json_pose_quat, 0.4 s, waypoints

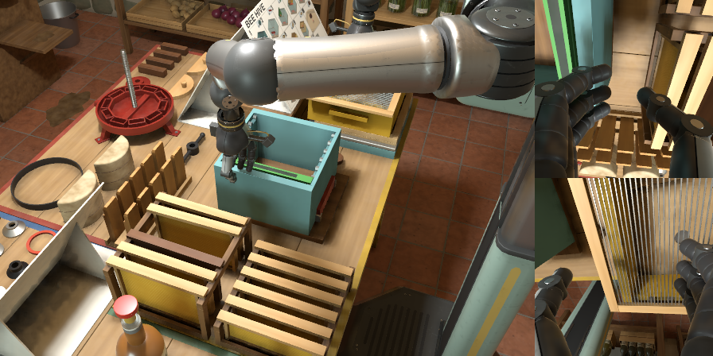R 396 -344 244, 2 18 -98, -9 -98 -18, 110, tips 0 -65 145, 23 63 147, 0 63 147, -23 63 147. L 547 154 233, 0 -6 -100, 0 100 -6, 26, tips 0 23 145, 23 -21 147, 0 -21 146, -23 -21 147. Base. Camera 135 979 1084, 27 -67 -69, -93 -37 -1
{"right": {"position": [0.396, -0.344, 0.244], "rotation": [0.091, -0.995, 0.046, -0.005], "gripper": 0.110, "thumb": [0.000, -0.065, 0.145], "index": [0.023, 0.063, 0.147], "middle": [0.000, 0.063, 0.147], "ring": [-0.023, 0.063, 0.147]}, "left": {"position": [0.547, 0.154, 0.233], "rotation": [0.001, 0.001, -1.000, 0.031], "gripper": 0.026, "thumb": [0.000, 0.023, 0.145], "index": [0.023, -0.021, 0.147], "middle": [0.000, -0.021, 0.146], "ring": [-0.023, -0.021, 0.147]}, "base": [0.000, 0.000, 0.000]}

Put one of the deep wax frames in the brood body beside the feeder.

{"left": {"position": [0.604, 0.264, 0.215], "rotation": [0.001, 0.001, -1.000, 0.030], "gripper": 0.027, "index": [0.023, -0.022, 0.147], "middle": [0.000, -0.020, 0.146], "ring": [-0.023, -0.022, 0.147]}}
